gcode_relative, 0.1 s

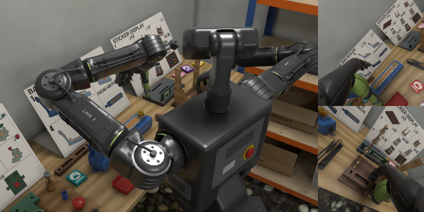R 396 -420 70, -8 -1 -100, 98 17 -8, 24, tips 14 29 123, 23 68 125, 6 68 125, -10 43 56, -22 42 51. L 361 -4 304, 0 0 -100, -100 0 0, 96, tips 15 12 123, 21 -106 124, 4 -106 125, -13 -107 122, -28 -104 102. Base. Camera -399 578 946, 59 -53 -60, -67 -74 0

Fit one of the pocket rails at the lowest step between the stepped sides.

T1 G91 G1 X0.1 Y0.6 Z-1.4 A0.2 B-0.1 C-0.2 S9.0
